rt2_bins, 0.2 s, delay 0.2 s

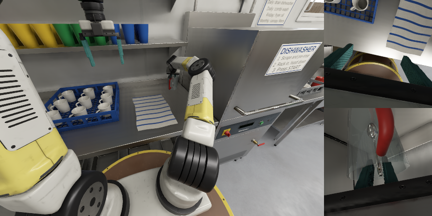R 912 -432 121, 66 -32 -68, 43 90 0, 20. L 510 53 385, 0 0 -100, 0 -100 0, 110. Camera -52 -26 516, 77 -23 -60, -29 -96 0

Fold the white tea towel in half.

0 116 134 143 123 117 128 209 128 128 128 128 128 128 0
